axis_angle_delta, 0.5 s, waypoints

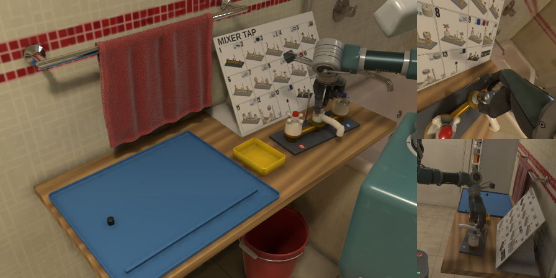R 387 -551 95, -1 0 -100, 14 -99 0, 36, tips 15 22 124, 23 72 125, 7 72 125, -10 40 66, -21 40 59. Base. Camera 49 486 698, 48 -67 -57, -81 -58 1

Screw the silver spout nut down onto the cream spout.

position: 0.0 0.1 -0.1; rotation: 0.00 -0.01 1.00 23.8; gripper: 3.5; thumb: 0.0 0.0 0.0; index: 0.0 0.0 0.0; middle: 0.0 0.0 0.0; ring: 0.0 0.1 -0.1; little: 0.0 0.0 -0.1
